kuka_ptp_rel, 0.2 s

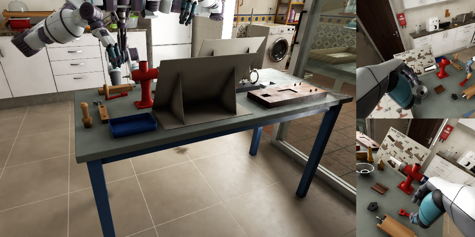R joints 69 52 -40 128 49 -83 48, 638 -171 949, -4 11 -99, 98 18 -2, 30, tips 22 34 152, 33 84 154, 9 85 154. L joints 85 73 -36 136 76 -77 65, 573 230 1133, 0 -34 -94, -100 0 0, 30, tips 21 -33 153, 34 -83 155, 9 -83 155. Torso joints 428. Base. Camera 1776 -312 1230, -81 35 -47, 39 92 1

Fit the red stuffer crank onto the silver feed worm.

R: PTP_REL {A1 0.00, A2 -2.62, A3 -4.54, A4 -2.52, A5 -5.63, A6 1.82, A7 -3.15}
R: GRIP(35.5)
R: SET_thumb({thumb_x 1.1, thumb_y 0.6, thumb_z -0.2})
R: SET_middle({middle_x 0.0, middle_y -1.6, middle_z -0.2})
L: PTP_REL {A1 0.07, A2 0.00, A3 0.04, A4 0.10, A5 0.02, A6 -0.08, A7 0.09}
L: GRIP(30.2)
